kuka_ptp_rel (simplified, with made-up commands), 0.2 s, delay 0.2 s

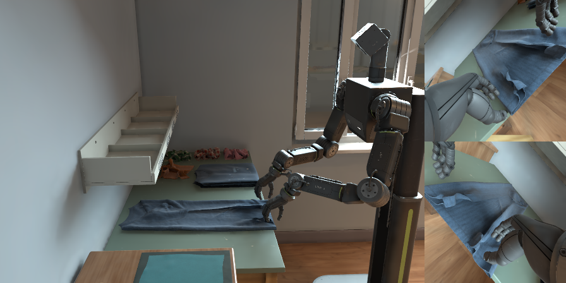R joints 11 12 -34 93 1 -61 26, 491 -72 59, 0 0 -100, 98 20 0, 31, tips 13 18 105, 18 61 106, 3 61 105, -10 62 102, -23 63 92. L joints 17 29 -48 97 7 -59 44, 485 125 56, 0 0 -100, -99 13 0, 32, tips 13 -17 105, 18 -62 106, 3 -62 106, -10 -62 102, -23 -63 92. Torso joints 831. Base. Camera 752 1542 867, -1 -95 -31, -100 2 -2

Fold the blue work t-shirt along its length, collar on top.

R: PTP_REL {A1 -0.16, A2 -0.03, A3 1.03, A4 -2.42, A5 -0.90, A6 2.40, A7 1.27}
R: GRIP(31.4)
L: PTP_REL {A1 0.72, A2 -2.12, A3 -0.33, A4 -3.62, A5 -1.21, A6 1.46, A7 0.30}
